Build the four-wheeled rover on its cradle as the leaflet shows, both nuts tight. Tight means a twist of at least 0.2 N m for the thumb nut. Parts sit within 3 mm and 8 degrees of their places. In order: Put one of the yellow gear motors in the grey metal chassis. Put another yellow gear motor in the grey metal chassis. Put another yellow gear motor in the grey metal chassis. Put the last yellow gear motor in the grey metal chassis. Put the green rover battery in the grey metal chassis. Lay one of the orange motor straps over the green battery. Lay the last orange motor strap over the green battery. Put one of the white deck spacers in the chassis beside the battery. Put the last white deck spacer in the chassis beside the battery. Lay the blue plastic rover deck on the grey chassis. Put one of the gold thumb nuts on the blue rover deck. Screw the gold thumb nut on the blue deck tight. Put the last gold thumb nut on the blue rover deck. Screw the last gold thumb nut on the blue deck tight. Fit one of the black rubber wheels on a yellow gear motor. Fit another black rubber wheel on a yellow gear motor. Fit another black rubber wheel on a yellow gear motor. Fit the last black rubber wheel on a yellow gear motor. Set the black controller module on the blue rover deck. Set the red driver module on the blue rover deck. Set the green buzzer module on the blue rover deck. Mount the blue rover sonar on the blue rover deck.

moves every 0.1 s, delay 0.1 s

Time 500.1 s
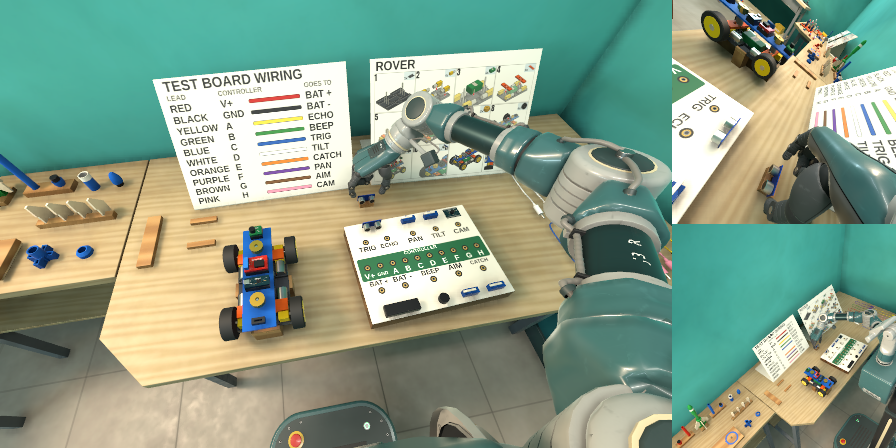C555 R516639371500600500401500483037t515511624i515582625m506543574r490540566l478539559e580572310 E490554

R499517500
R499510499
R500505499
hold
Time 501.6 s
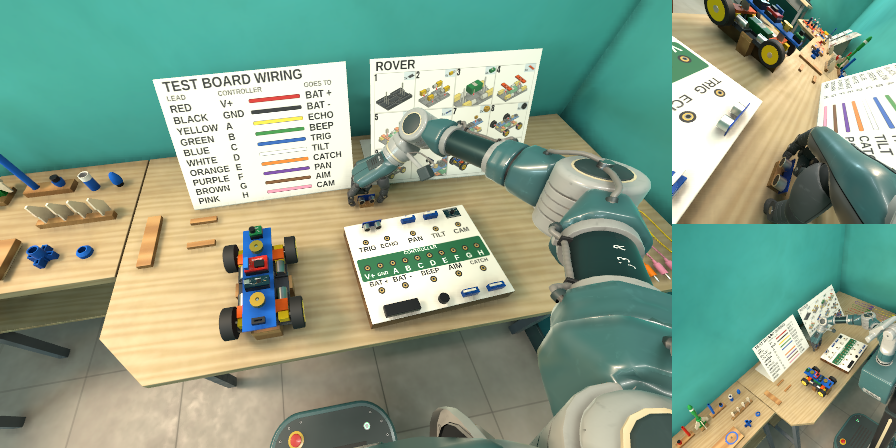C555 R515647371500600501401500483037t515511624i515582625m506543574r490540566l478539559e578576311 E490554

hold
hold
hold
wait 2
R500492499
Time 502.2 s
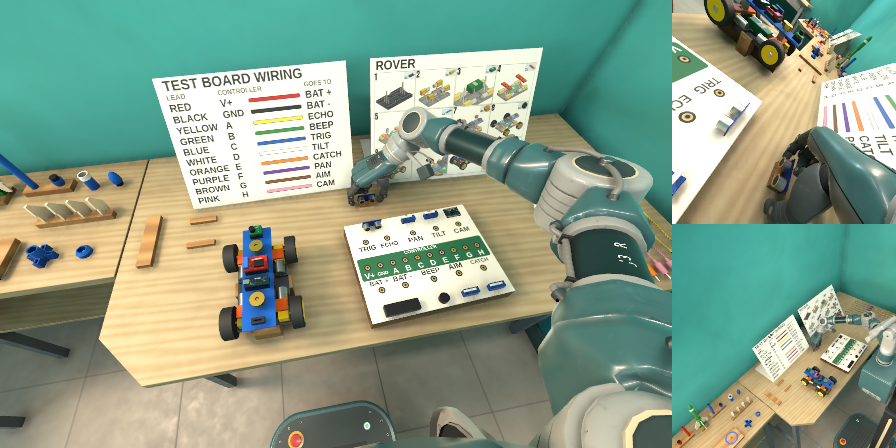C555 R515647371500600501401500483037t515511624i515582625m506543574r490540566l478539559e578575311 E490554

R500485498
R500488498
hold
R499499499
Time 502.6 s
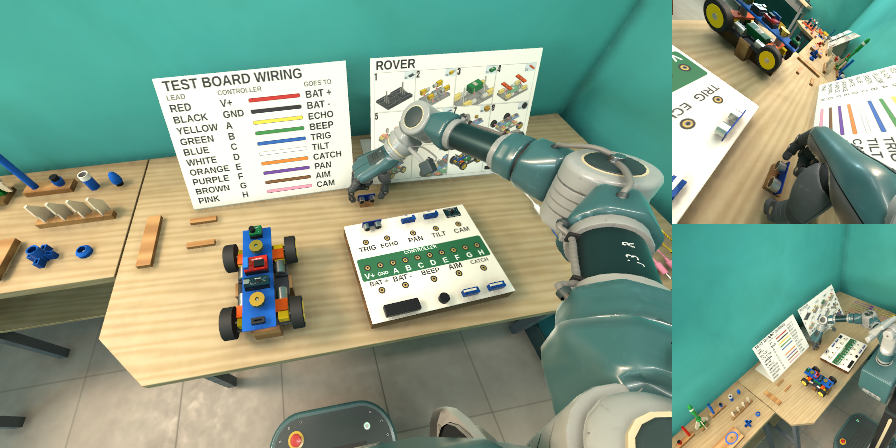C555 R516643371500600501401500483037t515511624i515582625m506543574r490540566l478539559e579574310 E490554

hold
hold
hold
Rt500504500i500495500
hold
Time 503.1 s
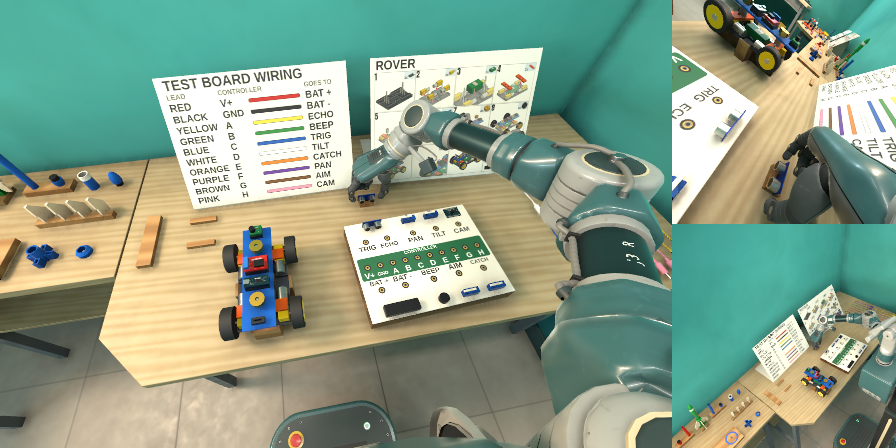C555 R516643371500600501401500483037t515511624i515582625m506543574r490540566l478539559e579574310 E490554

Rt500504500i500495500
Rt500504500i500495500
Rt500504500
Rt500504500i500496500
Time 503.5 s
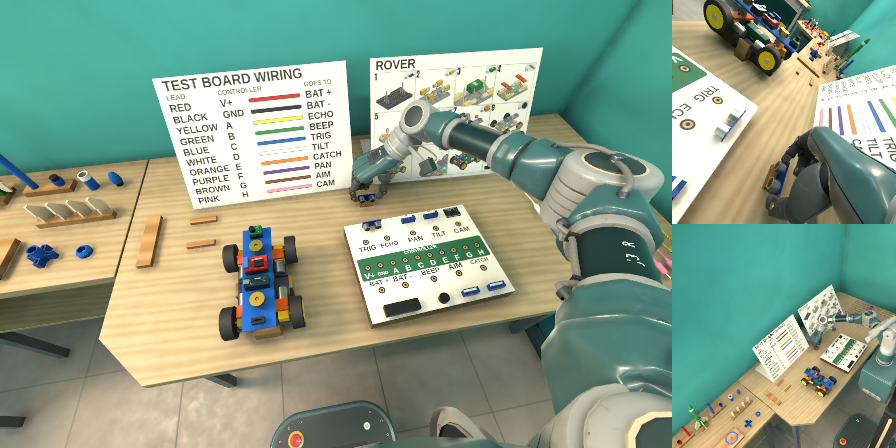C555 R516643371500600501401500483028t515516624i515575625m506543574r490540566l478539559e579574310 E490554

Rt500504500i500501500
Rt500504500
Rt500501500i500497500
Rt500506499i500491499m500500498r500500499l501500499
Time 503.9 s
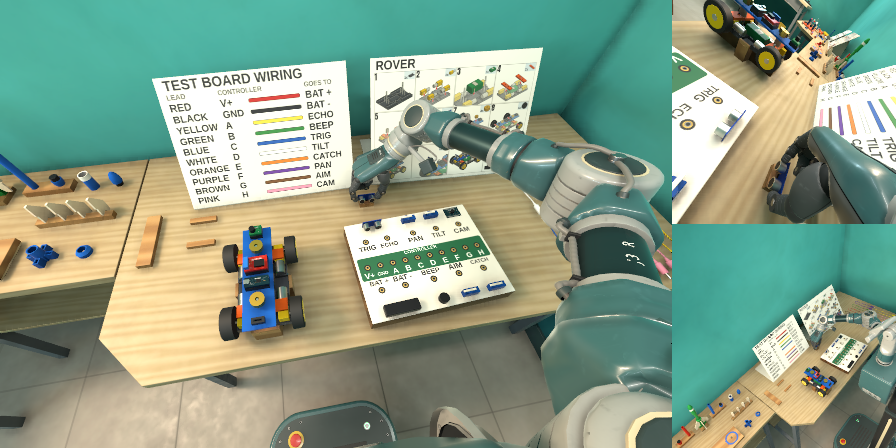C555 R516643371500600501401500483025t515520624i515576625m506543574r490540566l478539559e579574310 E490554

Rt500510498i501487498m500500497r500500497l501500497
Rt501512498m500500497
Rt501509499i501491499m500500497r500500497l501500497
Rt501505499i501494499m500500497r500500497
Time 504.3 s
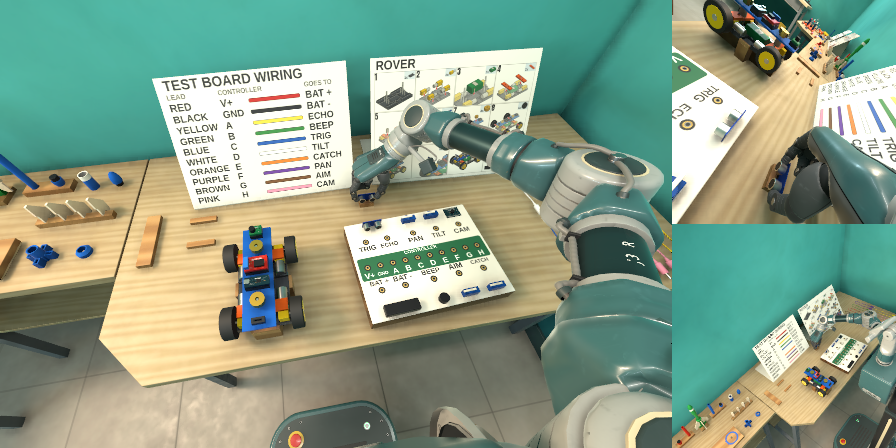C555 R516643371500600501401500483022t515521624i515573625m506543571r490540563l479539557e579574310 E490554

Rt500505499m500500497l500500498
Rm500500497r500501497l500501498
Rm500501498
R500496499
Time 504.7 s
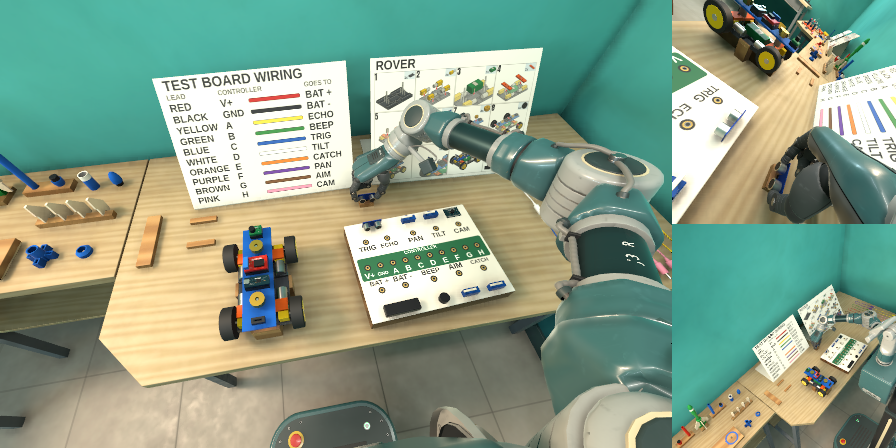C555 R516643371500600501401500483023t515521624i515573625m506543567r491541560l479540554e579574310 E490554

R500489499
R495475493
R488460480
R480454466501500499500
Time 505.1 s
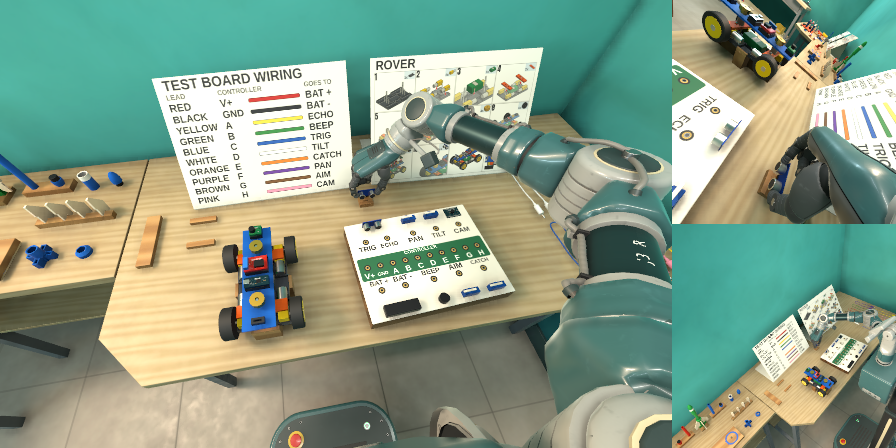C555 R514636369500600501401500483023t515520624i515573625m506544566r491541559l479540553e581572310 E490554

R473460455
R468468448501500500500t501507499m500500499r499501499l500501500
R466473446501500500500t501508499i501492499l500501499e511486493
R465476444501500500500t501510499i501490499m500500498r499501498e507485496
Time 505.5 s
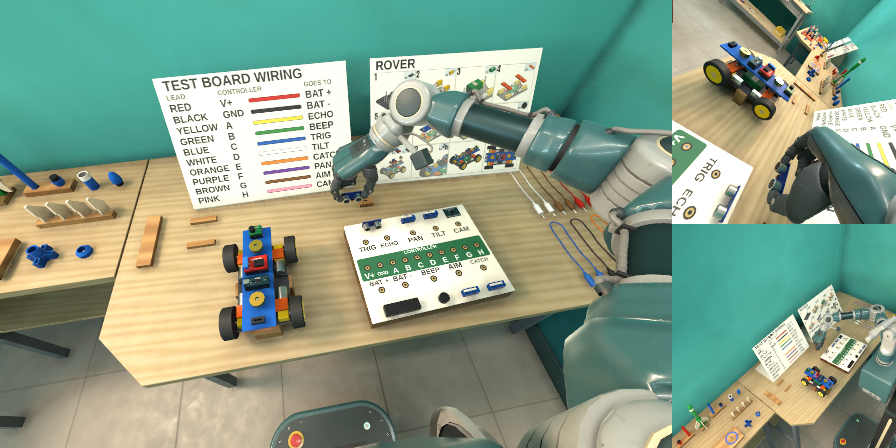C555 R503619350501600503401501483023t515521624i515573625m506544566r490542559l479541553e589564306 E490554

R465479443501500500500t501511498i501489498m500501498l500501498
R465481443501500500500t501512498i501488498m500501498r500501498
R465483443501500500500i501487497
R464485442501500499500e485488513
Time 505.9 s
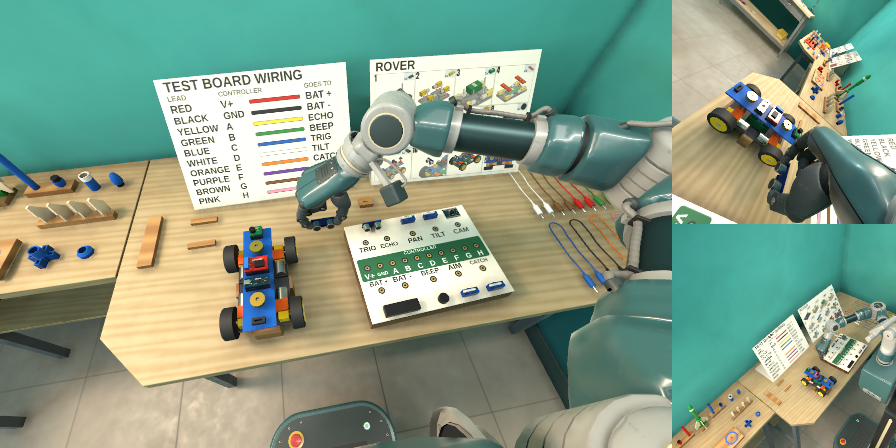C555 R488611326501600505401502483023t515521624i515573625m506545563r490543556l478542551e589559306 E490554

R464487441501501499500e477487517
R464491441501501500500t501513498e469491520
R464495441501500500500e460493522
R467505447501500500500t501511498i501490498
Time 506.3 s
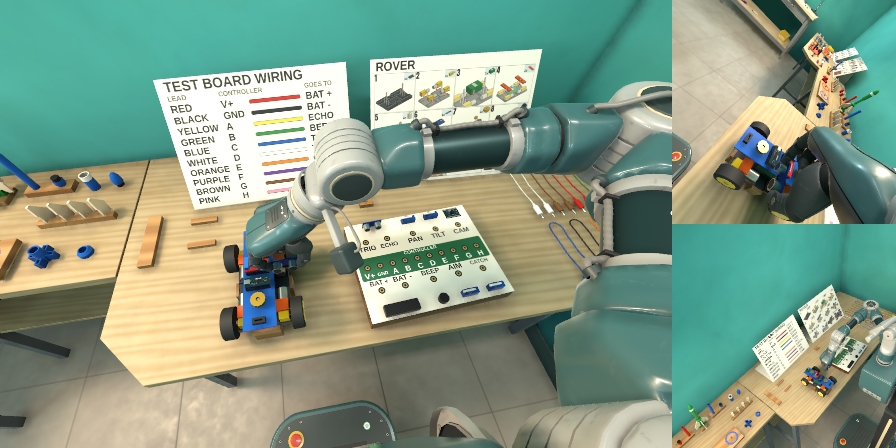C555 R473607301502600508401503484023t515521624i515572625m506545563r490543556l478542551e579555313 E490554

R474520456t500507499i500494499
R483523471t500505499i500495499
R492518486m500499501r500500501l500499501
R498510496m500499502
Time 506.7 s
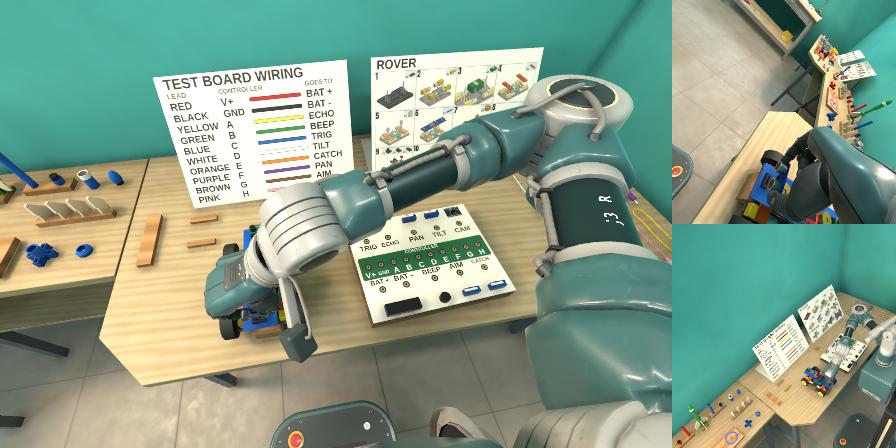C555 R464613285502600508401504484024t515520624i514573625m506545563r490543556l478542551e562556321 E490554

Rr500499502l501499502
hold
Rm500500501
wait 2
R500501499500499501500
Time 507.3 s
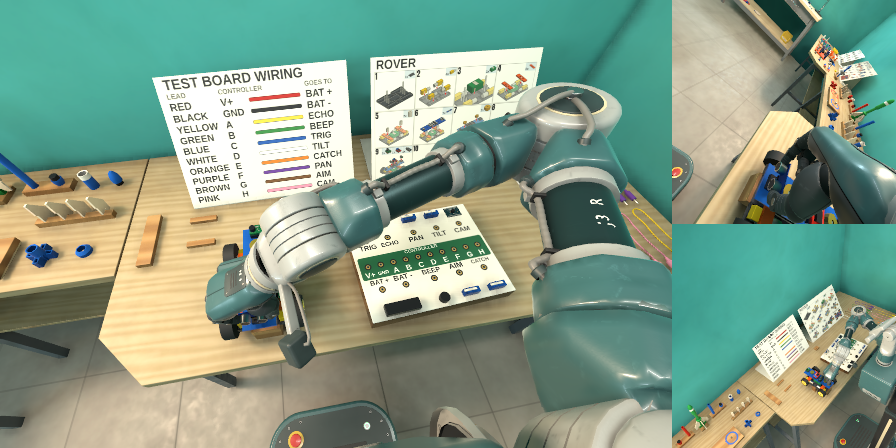C555 R464614285502600508401503484023t515520624i514573625m506544566r490542558l479541553e561559321 E490554

R500502499500498502500
R500503499499498502500
hold
R499502500
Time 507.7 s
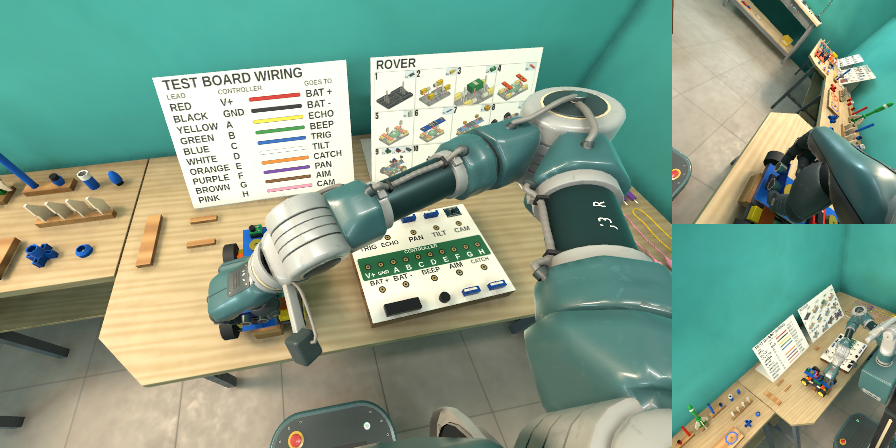C555 R464615285500600507402501482023t515520624i514573625m506544566r490542558l479541553e563560320 E490554

R499502499
R499502499
hold
R499501499
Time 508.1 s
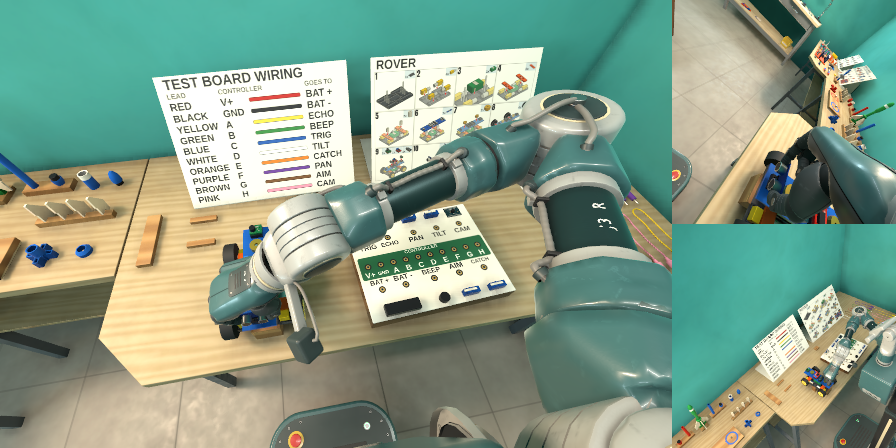C555 R464616286499600507402501482023t515520624i514573625m506544566r490542558l479541553e563560320 E490554

R499502499
hold
R499502499
R499500499
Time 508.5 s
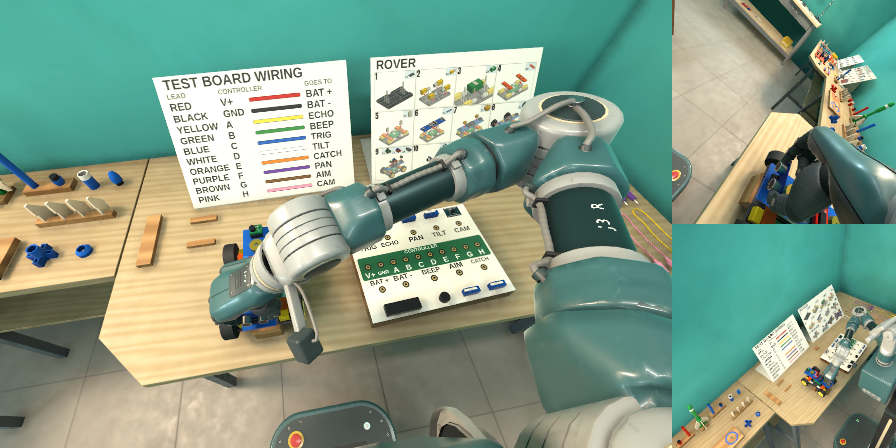C555 R464616286499600507402501482023t515520624i514573625m506544566r490542558l479541553e563561320 E490554

hold
hold
hold
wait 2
Rt499508499i502493499
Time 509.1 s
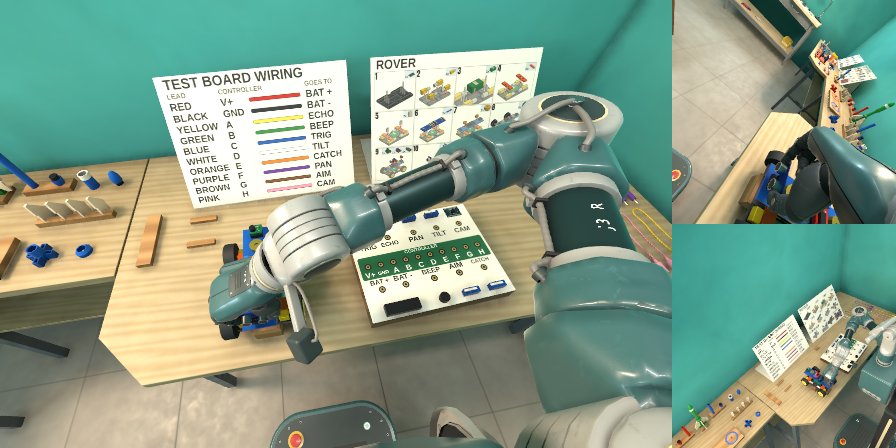C555 R464616286500600507402501482023t515520624i514573625m506544566r490542558l479541553e563561320 E490554

R500502499t499513497i502488498
R500504499t500517497i502485497m500500499r500501499l500500499
R499505499t501518496i502483496m500501498r500501498l500501498
R499505500t502521495i502479495
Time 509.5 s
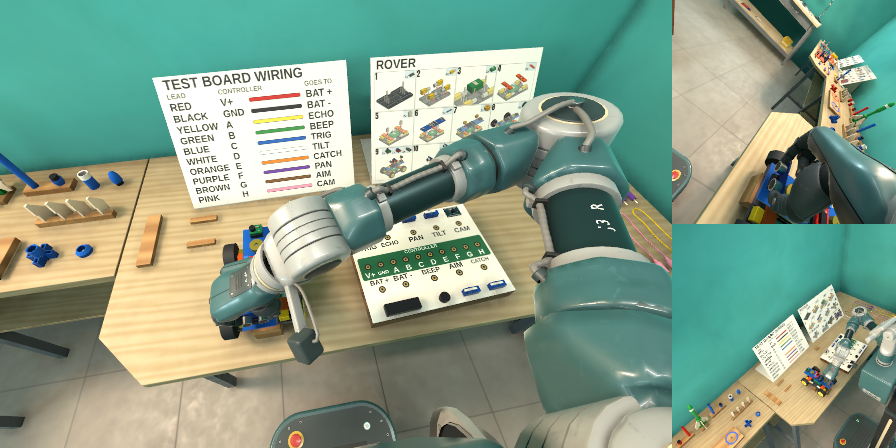C555 R464617286499600507402501481022t514521624i515572625m506544566r490542558l479541553e563561320 E490554

Rt503525493i503476493m500500498
R499504500t503529492i504474492m500500499
Rt503532490i504471490r500501499
R499504500t503535488i504468488
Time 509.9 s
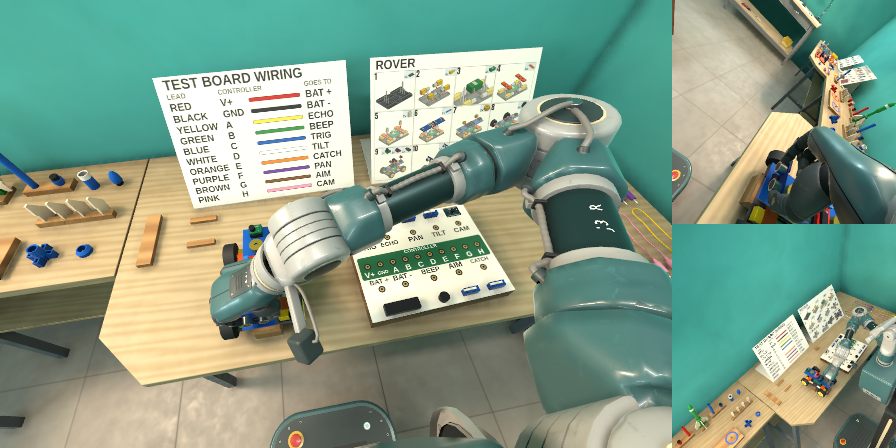C555 R464617286499600507402501481022t515521624i516571625m506545563r490543557l478542551e563562320 E490554

R499505500
hold
Rt503534488
R499504500
